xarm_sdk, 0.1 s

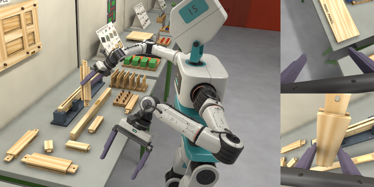R 634 -195 218, 70 2 -71, -46 -75 -47, 60. L 402 487 212, 39 28 -87, 86 -46 24, 128. Base. Camera 361 1337 939, -2 -89 -45, -100 0 6
right.set_servo_cartesian([634.3, -195.0, 218.0, -146.5, -31.4, -50.3])
right.set_gripper_position(396)
left.set_servo_cartesian([402.1, 486.9, 212.3, 164.8, -24.9, 68.3])
left.set_gripper_position(850)
base.move(0.0, 0.0, 0.0)

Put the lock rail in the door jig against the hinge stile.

right.set_servo_cartesian([659.9, -242.4, 231.5, -152.4, -43.3, -42.0])
right.set_gripper_position(329)
left.set_servo_cartesian([402.4, 486.9, 213.0, 164.7, -25.0, 68.3])
